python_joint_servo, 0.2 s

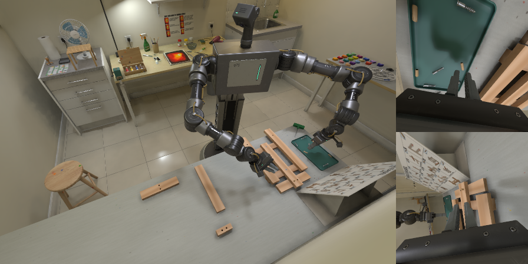R joints 73 16 -92 73 -29 11 -45, 623 66 146, 14 81 -57, 24 -59 -77, 12. L joints 88 58 -115 99 -61 7 -28, 443 404 64, -10 -20 -97, 40 -91 14, 14. Torso joints 787. Base. Camera 1091 -365 975, -69 5 -73, 9 100 -2
right.servo_j([1.277, 0.283, -1.601, 1.281, -0.510, 0.189, -0.788])
right.gripper.move(0.012)
left.servo_j([1.533, 1.018, -2.014, 1.724, -1.058, 0.131, -0.481])
left.gripper.move(0.014)
torso.move(0.787)
base.move(0.000, 0.000, 0.000)

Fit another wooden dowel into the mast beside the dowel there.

right.gripper.move(0.013)
left.servo_j([1.509, 0.954, -1.986, 1.583, -1.144, 0.284, -0.268])
